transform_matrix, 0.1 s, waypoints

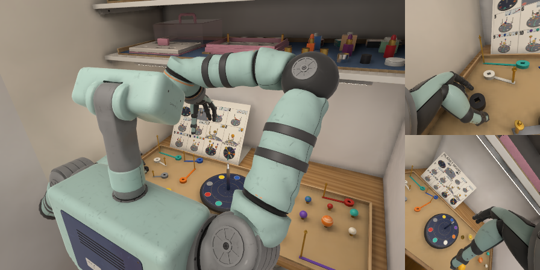R 341 37 407, 0 0 -100, 100 0 0, 81, tips 13 -10 103, 18 89 104, 3 89 105. L 455 475 28, 38 -32 -87, -65 -76 0, 37, tips 13 -5 104, 13 -73 105, 5 -37 63. Base. Camera -220 -345 737, 72 50 -48, 54 -84 -6
right matrix: -0.001 1.000 -0.003 0.341 1.000 0.001 0.000 0.037 0.000 -0.003 -1.000 0.407; gripper: 0.081; thumb: 0.013 -0.010 0.103; index: 0.018 0.089 0.104; middle: 0.003 0.089 0.105
left matrix: 0.664 -0.645 0.378 0.455 -0.558 -0.764 -0.324 0.475 0.498 0.004 -0.867 0.028; gripper: 0.037; thumb: 0.013 -0.005 0.104; index: 0.013 -0.073 0.105; middle: 0.005 -0.037 0.063
base: 0.000 0.000 0.000

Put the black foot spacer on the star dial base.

right matrix: 0.000 1.000 -0.002 0.341 1.000 0.000 -0.001 0.038 -0.001 -0.002 -1.000 0.407
left matrix: 0.666 -0.635 0.391 0.455 -0.550 -0.772 -0.318 0.475 0.504 -0.003 -0.864 0.024; thumb: 0.012 -0.005 0.104
base: 0.000 0.001 -0.001
